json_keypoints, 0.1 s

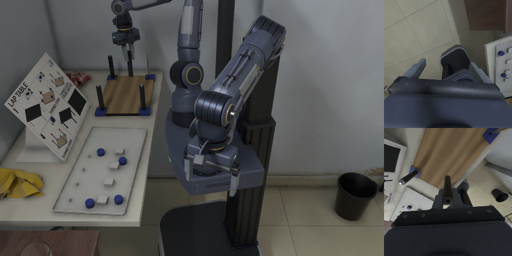R 275 -424 227, -4 9 -100, -88 -48 -1, 20. L 123 448 268, 0 0 -100, 78 -62 0, 110. Base. Camera 303 1082 918, -16 -79 -59, -98 20 0
{"right": {"points": [280.4, -435.1, 346.4, 293.1, -414.8, 227.1, 257.9, -434.1, 226.8]}, "left": {"points": [122.8, 448.1, 388.1, 174.1, 407.4, 268.4, 72.4, 488.4, 267.9]}, "base": [0.0, 0.0, 0.000]}

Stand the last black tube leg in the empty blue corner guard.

{"right": {"points": [250.1, -495.6, 361.0, 255.0, -480.8, 241.6, 235.8, -489.6, 241.6]}, "left": {"points": [122.7, 448.1, 388.2, 174.0, 407.5, 268.5, 72.3, 488.4, 268.0]}, "base": [0.2, 0.1, 0.000]}
